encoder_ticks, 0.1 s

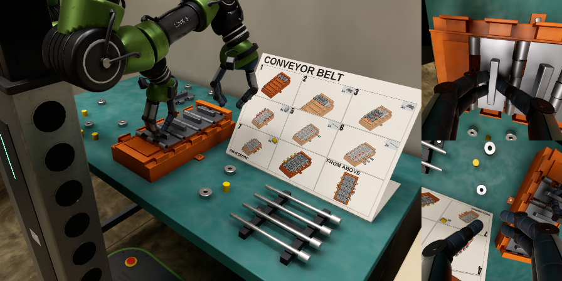R joints -2 -31 135 -31 -90 -121, 270 -258 1031, -10 8 -99, -46 88 12, 24, tips 0 -21 145, 12 20 147, -12 20 147. L joints -78 -11 103 -30 -86 -102, 179 -81 923, -16 1 -99, 99 0 -16, 6, tips 0 13 145, 12 -10 146, -12 -10 146. Torso joints 813. Base. Camera -366 -756 1379, 65 58 -50, 67 -75 0
2023,1693,3587,1700,1019,675,24,0,-21,145,12,20,147,-12,20,147,1160,1925,3220,1703,1068,888,6,0,13,145,12,-10,146,-12,-10,146,813,0,0,2048

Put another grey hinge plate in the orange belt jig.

2023,1694,3586,1700,1018,675,24,0,-22,145,12,20,147,-12,20,147,1160,1921,3218,1704,1074,891,0,0,-6,136,12,7,138,-12,6,139,812,0,0,2048
